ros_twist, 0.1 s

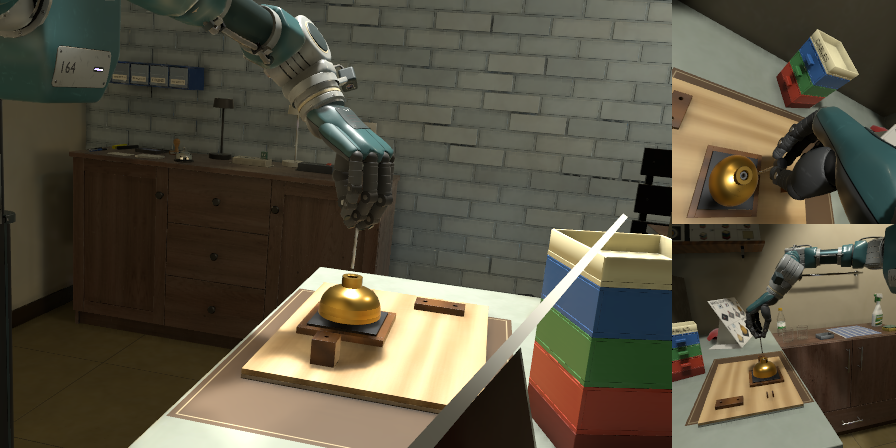R 562 -78 163, 1 -1 -100, 94 -34 1, 8, tips 15 36 124, 22 58 125, 4 59 126, -12 53 122, -28 55 109. Base. Camera 714 -890 321, -21 96 -20, 97 23 8

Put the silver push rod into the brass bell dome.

twist: {linear: {x: -0.007, y: 0.014, z: -0.032}, angular: {x: 0.00, y: 0.00, z: 0.00}}
gripper: {position: 0.000}
thumb: {thumb_x: 0.000, thumb_y: 0.000, thumb_z: 0.000}
index: {index_x: 0.000, index_y: 0.000, index_z: 0.000}
middle: {middle_x: 0.000, middle_y: 0.000, middle_z: 0.000}
ring: {ring_x: 0.000, ring_y: 0.000, ring_z: 0.000}
little: {little_x: 0.000, little_y: 0.000, little_z: 0.000}
cmd_vel: {linear: {x: 0.000, y: 0.000}, angular: {z: 0.00}}
